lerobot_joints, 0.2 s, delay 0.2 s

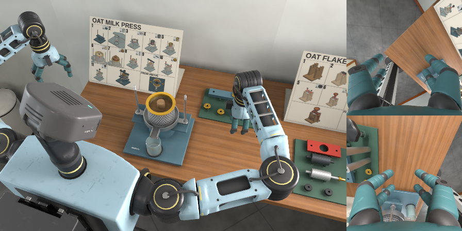R joints 100 66 -94 97 -85 94 16, 476 -339 171, 1 0 -100, -97 -26 -1, 42, tips 19 -29 131, 19 29 131, -19 29 131, -19 -29 131. L joints 110 73 -85 111 -75 111 3, 396 332 272, 0 0 -100, 79 -61 0, 84, tips 18 50 131, 19 -50 131, -19 -50 131, -19 50 131. Torso joints 692. Base. Camera -203 -356 1083, 56 22 -80, 34 -94 -2
{"right_j1.pos": 99.7, "right_j2.pos": 65.9, "right_j3.pos": -93.7, "right_j4.pos": 96.9, "right_j5.pos": -85.3, "right_j6.pos": 94.4, "right_j7.pos": 16.2, "right_grip.pos": 38, "right_thumb_x.pos": 18.7, "right_thumb_y.pos": -29.2, "right_thumb_z.pos": 130.9, "right_index_x.pos": 18.6, "right_index_y.pos": 29.4, "right_index_z.pos": 131.4, "right_middle_x.pos": -18.6, "right_middle_y.pos": 29.2, "right_middle_z.pos": 131.4, "right_ring_x.pos": -18.6, "right_ring_y.pos": -28.9, "right_ring_z.pos": 131.3, "left_j1.pos": 110.2, "left_j2.pos": 73.3, "left_j3.pos": -85.0, "left_j4.pos": 110.9, "left_j5.pos": -75.3, "left_j6.pos": 110.5, "left_j7.pos": 2.5, "left_grip.pos": 75, "left_thumb_x.pos": 18.2, "left_thumb_y.pos": 49.7, "left_thumb_z.pos": 131.2, "left_index_x.pos": 18.6, "left_index_y.pos": -50.0, "left_index_z.pos": 131.1, "left_middle_x.pos": -18.6, "left_middle_y.pos": -49.7, "left_middle_z.pos": 131.4, "left_ring_x.pos": -18.6, "left_ring_y.pos": 49.7, "left_ring_z.pos": 131.4, "t1.pos": 691.9, "forward.pos": 0.0, "left.pos": 0.0, "turn_left.pos": 0.0}

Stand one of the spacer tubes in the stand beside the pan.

{"right_j1.pos": 99.9, "right_j2.pos": 66.3, "right_j3.pos": -93.6, "right_j4.pos": 97.8, "right_j5.pos": -85.3, "right_j6.pos": 94.7, "right_j7.pos": 16.8, "right_grip.pos": 38, "right_thumb_x.pos": 18.7, "right_thumb_y.pos": -29.7, "right_thumb_z.pos": 131.5, "right_index_x.pos": 18.6, "right_index_y.pos": 29.7, "right_index_z.pos": 131.5, "right_middle_x.pos": -18.6, "right_middle_y.pos": 29.9, "right_middle_z.pos": 131.4, "right_ring_x.pos": -18.6, "right_ring_y.pos": -28.9, "right_ring_z.pos": 131.4, "left_j1.pos": 110.3, "left_j2.pos": 74.1, "left_j3.pos": -84.9, "left_j4.pos": 111.6, "left_j5.pos": -75.1, "left_j6.pos": 110.6, "left_j7.pos": 2.5, "left_grip.pos": 75, "left_thumb_x.pos": 18.2, "left_thumb_y.pos": 49.8, "left_thumb_z.pos": 131.2, "left_index_x.pos": 18.6, "left_index_y.pos": -50.3, "left_index_z.pos": 131.6, "left_middle_x.pos": -18.6, "left_middle_y.pos": -50.0, "left_middle_z.pos": 131.4, "left_ring_x.pos": -18.6, "left_ring_y.pos": 50.0, "left_ring_z.pos": 131.3, "t1.pos": 691.9, "forward.pos": 69.3, "left.pos": -49.6, "turn_left.pos": 9.9}
